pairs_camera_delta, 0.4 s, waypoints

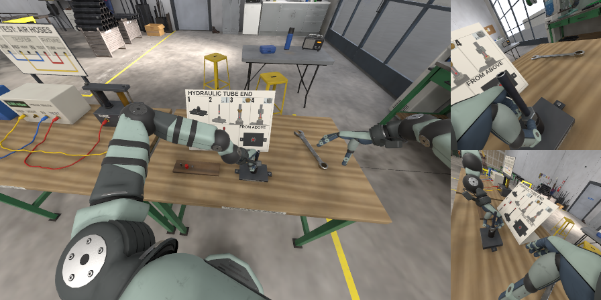R 378 11 534, -36 75 55, -50 -66 56, 81, tips 13 -10 103, 18 89 104, 3 89 105, -11 90 102. L 133 67 664, 40 70 59, -34 71 -61, 13, tips 13 -21 90, 14 -57 91, 6 -36 62, -8 -34 55. Base. Head 25 49. Camera 614, 0 -65 -76

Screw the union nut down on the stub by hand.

R: position x=+0 y=+0 z=+0 rotation rx=+0.0 ry=+0.1 rz=+0.0 | L: position x=+2 y=+2 z=+2 rotation rx=+0.4 ry=+6.2 rz=+7.9 grip=-13 thumb thumb_x=+3 thumb_y=-23 thumb_z=-9 index index_x=+4 index_y=+23 index_z=-12 middle middle_x=+0 middle_y=+0 middle_z=-5 ring ring_x=+0 ring_y=+0 ring_z=-4 | base forward=+0 left=+0 turn_left=+0.0
